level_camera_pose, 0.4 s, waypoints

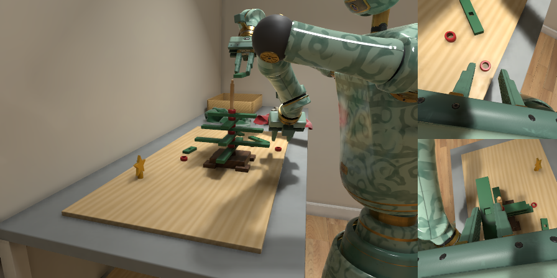R 102 41 933, -20 73 -65, -95 1 30, 23. L 251 271 1007, 2 73 68, 100 1 -5, 40. Base. Camera 341, 0 26 96, 100 0 0
R526510483480573435405501530023 L563568502502573568600501495040 B500500500

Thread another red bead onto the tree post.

R520511480480573435405501531000 L562572506
